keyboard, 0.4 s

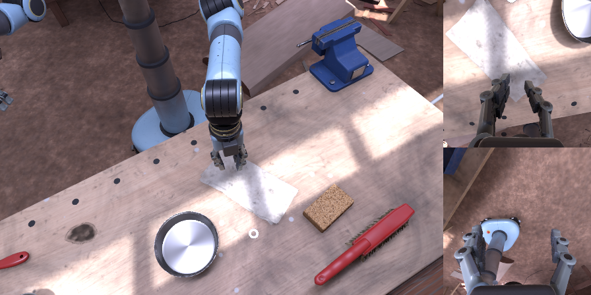R -752 646 602, 0 100 0, -96 0 28, 104. L -41 665 367, -1 100 -6, -97 -2 -22, 28. Camera 1626, -8 85 53, 100 9 0

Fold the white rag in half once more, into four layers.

L> a15 f1 w13 i1 e16
